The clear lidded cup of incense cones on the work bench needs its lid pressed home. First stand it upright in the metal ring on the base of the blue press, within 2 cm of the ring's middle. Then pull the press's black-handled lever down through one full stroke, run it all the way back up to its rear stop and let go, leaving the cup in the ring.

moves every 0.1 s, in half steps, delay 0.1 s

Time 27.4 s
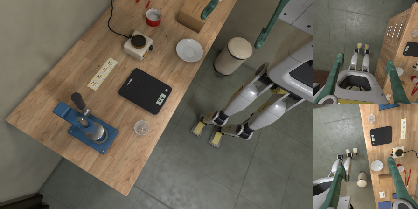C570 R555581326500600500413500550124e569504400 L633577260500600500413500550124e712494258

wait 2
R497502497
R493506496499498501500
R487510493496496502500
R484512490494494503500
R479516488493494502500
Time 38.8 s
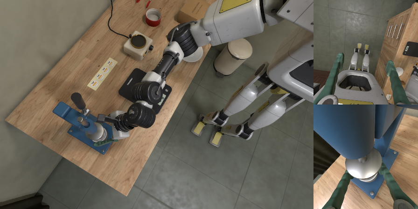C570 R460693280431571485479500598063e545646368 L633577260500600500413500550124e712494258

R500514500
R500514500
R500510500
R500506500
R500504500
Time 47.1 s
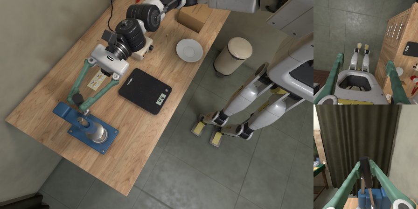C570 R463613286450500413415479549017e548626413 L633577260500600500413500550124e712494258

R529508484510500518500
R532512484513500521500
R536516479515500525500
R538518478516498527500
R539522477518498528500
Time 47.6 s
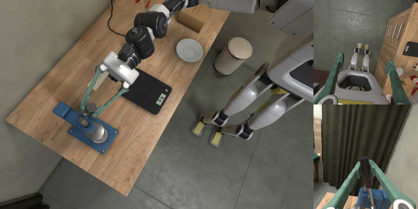C570 R472616281450500414422456545016e549628414 L633577260500600500413500550124e712494258

R539524479518498528500
R538526481518498528500
R535528484516498527500
R531528485515498525500e501500501
R528528488515498522500
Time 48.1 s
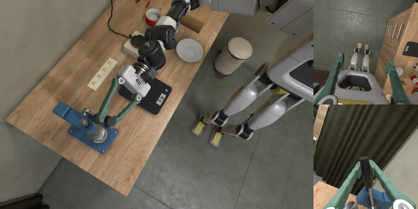C570 R481624276449499414438431537016e550630413 L633577259500600500413500550124e712494258

R524526490513498521500
R518522493512498517500
R511516494509498511500
R508512497507498507500
hold
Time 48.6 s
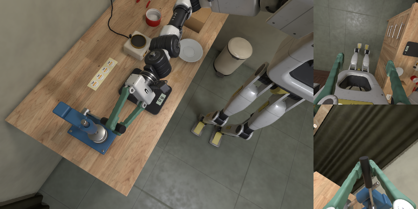C570 R485630273450499414450419530016e551632412 L633577260500600500413500550124e712494258

hold
hold
R503504500503500503500
R507508498503500506500
R508512497506500508500
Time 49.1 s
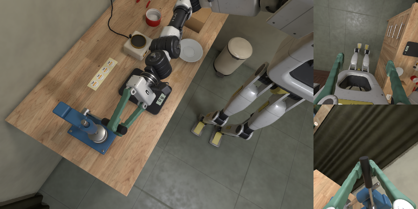C570 R486631273450500413452417528016e551632412 L633577259500600500413500550124e712494257

R511518497507500513500
R513524495510500515500
R514528494510500518500
R514532494513500521500
R513536495515500522500
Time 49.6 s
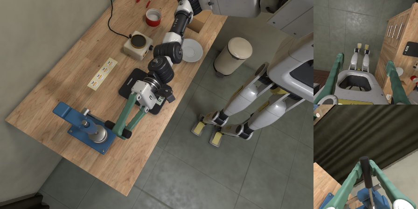C570 R489637271450499413466408520016e553635411 L633577260500600500413500550124e712494258

R513538495516498524500
R513542495518498525500
R510544496516500527500
R508544497516500527500
R506544497518500525500
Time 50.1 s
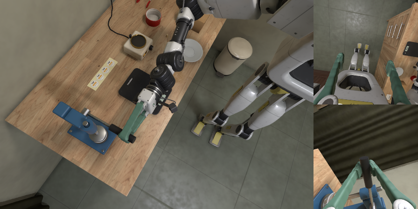C570 R492648269450499413490401507016e555639408 L633577260500600500413500550124e712494258

R503542500516500524500
R501538501515500522500
R500534500515500519500
R499528501512500517500
R497524503512500514500
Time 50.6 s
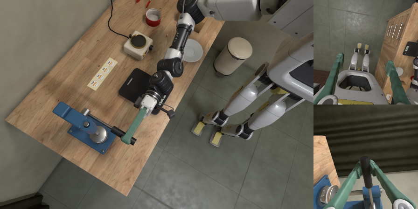C570 R492658269450499413509401496016e556642407 L633577260500600500413500550124e712494258

R497518503509500511500
R499512501507500507500
hold
hold
hold
R500504503503500503500
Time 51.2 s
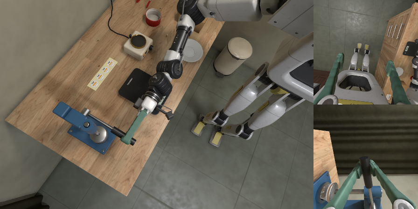C570 R492660269450500413514401492016e556642406 L633577259500600500413500550124e712494258

R500506503504500504500
R500508503504500504500
R499510504506500506500
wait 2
R499510504504500507500
R499514504506500508500
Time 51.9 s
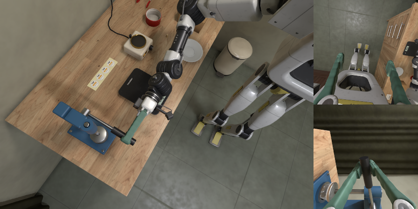C570 R492661269450500413515402492016e556642406 L633577259500600500413500550124e712494257

R499516504507500510500
R499518504
R499518504509502508500
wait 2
R499516504506500506500
R500512503506500503500
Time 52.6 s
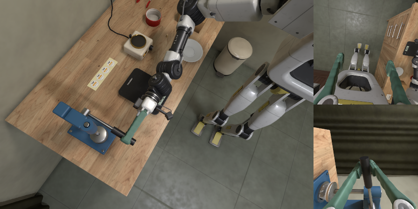C570 R492661269451499413517402492016e556642406 L634577260500600500413500550124e712494257

R500506503503500500500
R501500501501500496500
R503492500497502492500
R504482501494502486500
R504472501491500483500
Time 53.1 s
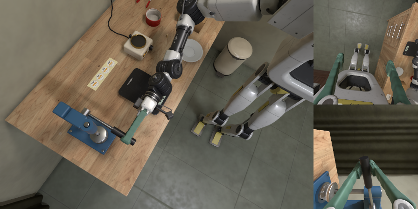C570 R492659269450500413512401493016e556642407 L633577259500600500413500550124e712494258

R504468501490500482500
R503464503488500480500
R502462504487500479500
R499458504487500476500
R497456506485500475500
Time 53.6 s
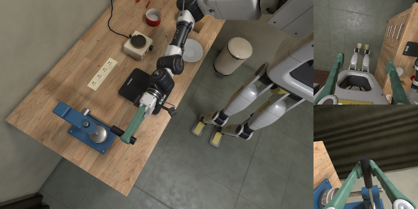C570 R492650269450500413492400504016e554639409 L633577259500600500413500550124e712494258

R494454506484500473500
R492454506484500473500
R489452509482500472500
R486452512481500471500e490480510
R483452512481500471500e490480510
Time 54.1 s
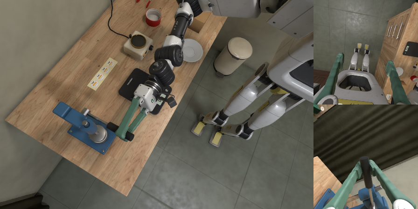C570 R489638271451501413465408519016e552634411 L633577260500600500413500550124e712494258

R480454512481502471500e492484509
R478454515481502471500
R476456516481502471500
R472458518480502469500
R468460519481502471500
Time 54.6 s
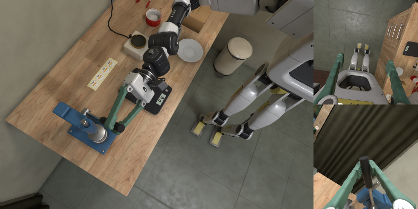C570 R483626274451501413440427532016e549628414 L633577260500600500413500550124e712494258

R468466522480502472500
R468470522481502474500
R467472523481502474500
R467476523482502472500
R468480522482502475500
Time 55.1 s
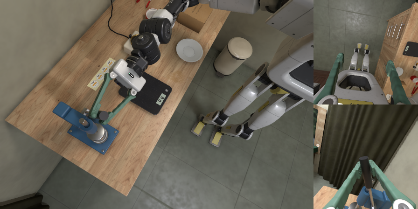C570 R473618280451501413423452543016e548626414 L633577259500600500413500550124e712494257

R469484520485502478500
R471488519487502479500
R472490518487502479500
R475494518490502482500
R481496515490502485500e500498500
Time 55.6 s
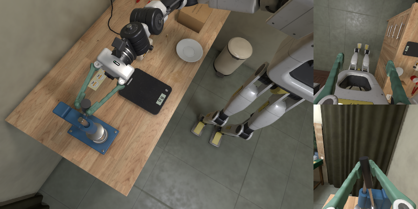C570 R465614284451500413416474547016e547626413 L633577259500600500413500550124e712494258

R482496513491502486500
R486498512494502489500
R490498507496502493500
R493500507497502494500
hold
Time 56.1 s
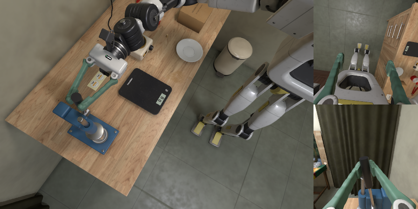C570 R462613286451500413414483548016e547625413 L633577259500600500413500550124e712494258

hold
hold
R493500507497502494540
R493500507497502494540
R493500507497502494540
R497500503497502497535
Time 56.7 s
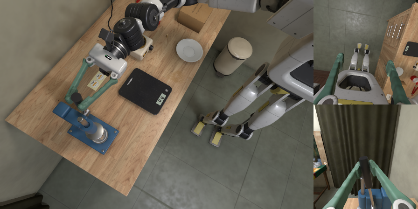C570 R461613287451500413414485549029e547625413 L633577259500600500413500550124e712494258

hold
hold
hold
hold
R502500504
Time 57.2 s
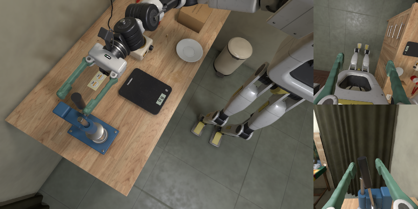C570 R461613287450500413414486550058e547626413 L633577259500600500413500550124e712494258

R506500511
R510500521
R516498532
R524498542
R531500549
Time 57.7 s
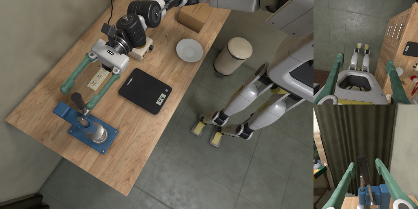C570 R464613292450500413414486550058e552628418 L633577259500600500413500550124e712494257

R532500553
R532500556
R534500557
R534502557
R531500552500498500500
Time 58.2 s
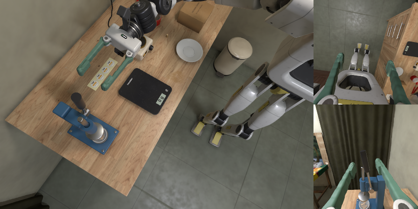C570 R473613307450500414414486550058e566631428 L633577260500600500413500550124e712494257

R526500545
R519500535
R513500524
R507500513
hold
